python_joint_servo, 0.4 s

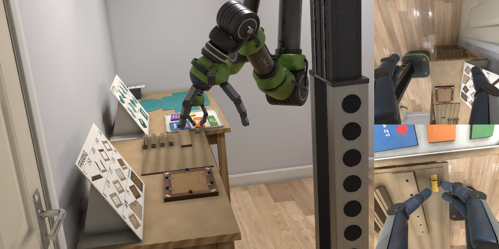R joints 67 18 54 42 -61 95, 336 -651 860, 0 -1 -100, -100 0 0, 18, tips 0 -18 145, 12 17 146, -12 17 146. L joints 54 6 129 37 -108 137, 358 496 1192, 2 2 -100, 99 -14 2, 126, tips 0 75 145, 12 -74 147, -12 -74 147. Torso joints 828. Base. Camera 451 1565 1502, -3 -96 -28, -99 6 -11
right.servo_j([1.167, 0.314, 0.945, 0.740, -1.071, 1.663])
right.gripper.move(0.018)
right.move_thumb(0.000, -0.018, 0.145)
right.move_index(0.012, 0.017, 0.146)
right.move_middle(-0.012, 0.017, 0.146)
left.servo_j([0.948, 0.102, 2.249, 0.647, -1.878, 2.398])
left.gripper.move(0.126)
left.move_thumb(0.000, 0.075, 0.145)
left.move_index(0.012, -0.074, 0.147)
left.move_middle(-0.012, -0.074, 0.147)
torso.move(0.828)
base.move(0.000, 0.000, 0.000)

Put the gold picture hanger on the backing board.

right.servo_j([1.159, 0.337, 0.881, 0.762, -1.042, 1.629])
right.gripper.move(0.020)
right.move_thumb(0.000, -0.019, 0.145)
right.move_index(0.012, 0.018, 0.146)
right.move_middle(-0.012, 0.018, 0.146)
